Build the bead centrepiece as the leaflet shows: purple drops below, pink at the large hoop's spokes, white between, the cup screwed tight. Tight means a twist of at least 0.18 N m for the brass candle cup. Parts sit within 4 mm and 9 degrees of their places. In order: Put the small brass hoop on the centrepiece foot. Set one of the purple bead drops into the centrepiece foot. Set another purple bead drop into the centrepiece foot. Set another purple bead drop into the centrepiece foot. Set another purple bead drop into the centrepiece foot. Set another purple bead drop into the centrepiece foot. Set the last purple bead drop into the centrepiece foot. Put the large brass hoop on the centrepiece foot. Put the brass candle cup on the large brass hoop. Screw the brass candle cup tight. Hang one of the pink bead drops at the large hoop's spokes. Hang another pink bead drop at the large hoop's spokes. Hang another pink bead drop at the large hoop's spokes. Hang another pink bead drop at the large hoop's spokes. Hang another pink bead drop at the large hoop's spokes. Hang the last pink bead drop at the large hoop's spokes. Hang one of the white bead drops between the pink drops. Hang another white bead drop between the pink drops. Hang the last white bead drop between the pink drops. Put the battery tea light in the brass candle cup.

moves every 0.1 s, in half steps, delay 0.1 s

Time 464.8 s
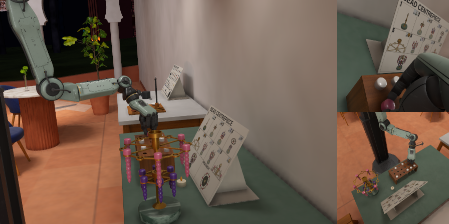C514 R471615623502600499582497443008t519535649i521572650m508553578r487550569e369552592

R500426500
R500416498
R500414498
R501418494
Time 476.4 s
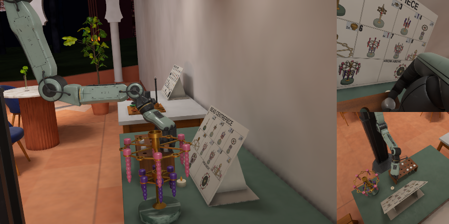C514 R492617569502600499582497443008t519536648i521574649m508553578r487551569e377551582

hold
R500494500
R500484500
R502464500
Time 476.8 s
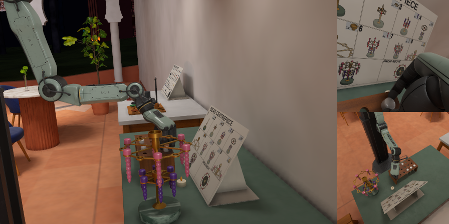C514 R492616569502600499582497443008t519537648i521574650m508553578r487551569e377551582

R502446500
R500428500
R498418500
R500416500
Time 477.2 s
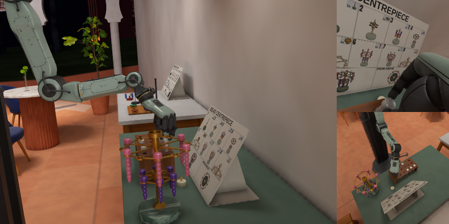C514 R492602568503600498582497443008t519537648i521574650m508553578r487551569e376551582

R504418497
R504418485
R504420471t501504500i500496499
R504424459
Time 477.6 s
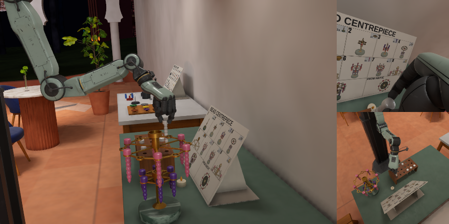C514 R492584566503600498582497443008t519537648i521574650m508553578r487551569e379551582

R505428453
R506432450t501505499i500495499
R506434446
R505440443
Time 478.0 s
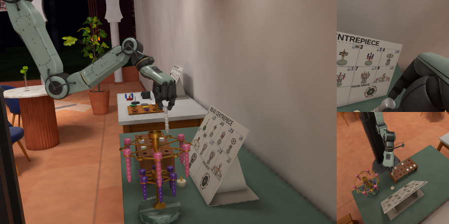C514 R493568556503600499582497443008t520537648i521574650m508553577r487551569e386549579

R504444439
R506452434
R507458428
R506472422
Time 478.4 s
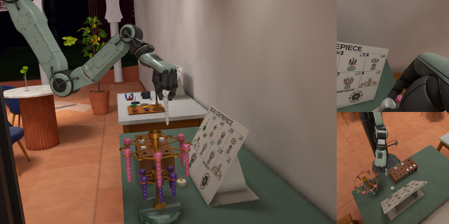C514 R494556541503600499582497443008t520537648i521574650m508553577r487551569e393546574

R505484418
R505492416
R507494414
R509496414
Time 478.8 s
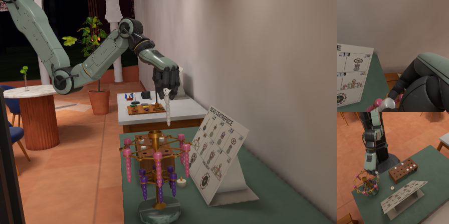C514 R496553523502600499582498443008t520537648i521574650m508553577r487551569e398542565

R507498416
R508496420
R508496422
R505500418
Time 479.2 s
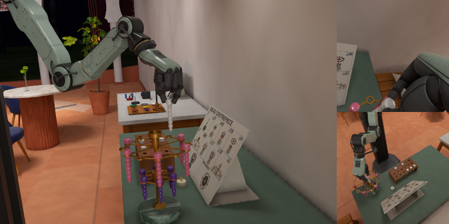C514 R498553504502600499582498443008t520537648i521574650m508553577r487551569e402538556

R505502416
R507502418
R510506420
R508518432
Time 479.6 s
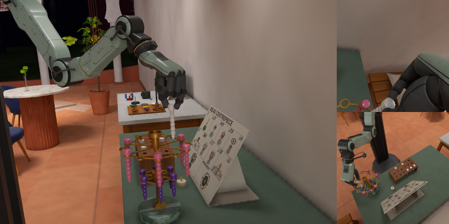C514 R499553486502600499582498443008t520537648i521574650m508553577r487551569e406532546

R504526449
R502526471
R500520490
hold
